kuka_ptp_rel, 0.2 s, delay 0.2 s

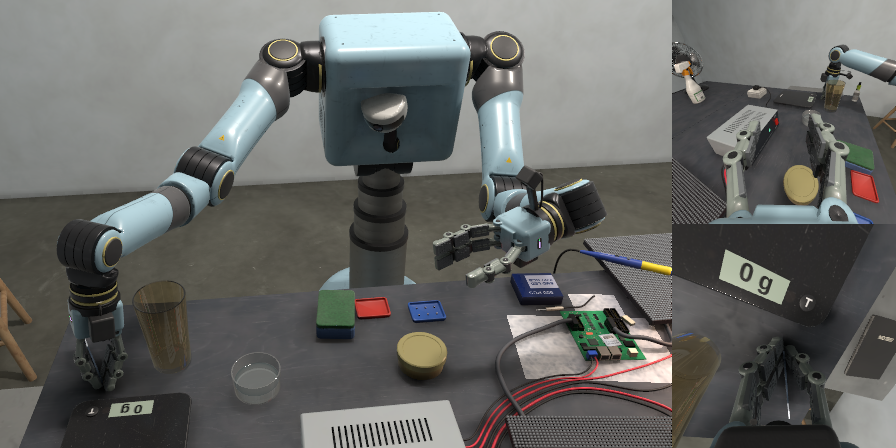R joints 73 28 38 10 -95 -48, 666 -558 11, 14 -11 -98, 41 -90 16, 2. L joints 58 -8 76 63 -76 123, 700 -31 207, 36 -92 -15, -93 -36 -9, 60. Torso joints 247. Camera 1334 -270 696, -84 9 -54, 11 99 0

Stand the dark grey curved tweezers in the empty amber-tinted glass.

R: PTP_REL {A1 4.13, A2 0.00, A3 -0.43, A4 -1.64, A5 -3.39, A6 -0.79}
R: GRIP(0.0)
L: PTP_REL {A1 0.07, A2 -0.03, A3 -0.21, A4 -0.03, A5 0.05, A6 -0.09}
